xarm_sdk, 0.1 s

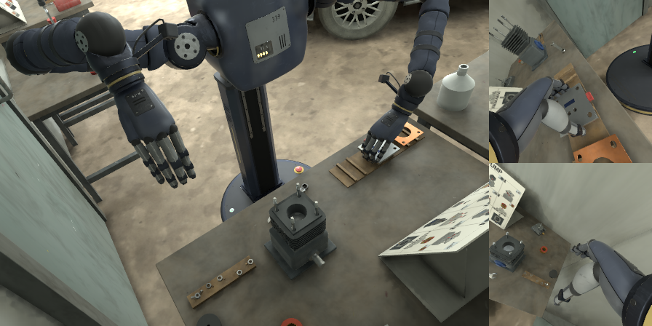R 411 -395 445, 0 0 -100, 100 0 0, 96, tips 15 -12 123, 21 106 124, 4 106 125, -13 107 122, -28 104 102. L 370 188 29, 0 0 -100, -1 100 0, 83, tips 16 3 125, 21 -95 125, 4 -96 125, -12 -95 122, -28 -94 107. Base. Camera 894 -457 894, -63 25 -74, 52 84 -16
right.set_servo_cartesian([410.9, -395.5, 444.7, -180.0, 0.0, 89.9])
right.set_gripper_position(850)
right.move_thumb(14.9, -11.9, 123.1)
right.move_index(21.1, 105.6, 124.2)
right.move_middle(3.9, 106.2, 125.3)
right.move_ring(-12.5, 106.7, 121.6)
right.move_little(-28.2, 104.4, 102.2)
left.set_servo_cartesian([370.3, 188.0, 29.3, 179.8, 0.0, -179.4])
left.set_gripper_position(737)
left.move_thumb(15.8, 2.7, 124.9)
left.move_index(20.9, -95.3, 125.5)
left.move_middle(3.8, -95.8, 125.4)
left.move_ring(-12.3, -95.5, 121.6)
left.move_little(-27.8, -94.0, 107.5)
base.move(0.0, 0.0, 0.0)

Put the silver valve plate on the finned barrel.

right.set_servo_cartesian([410.7, -395.8, 444.6, -180.0, -0.1, 89.9])
left.set_servo_cartesian([370.0, 187.9, 32.1, 179.8, 0.0, -179.4])
left.set_gripper_position(607)
left.move_thumb(14.3, -17.3, 126.0)
left.move_index(20.8, -85.4, 126.7)
left.move_middle(4.2, -90.9, 125.4)
left.move_ring(-12.5, -92.0, 122.1)
left.move_little(-27.7, -93.3, 108.3)
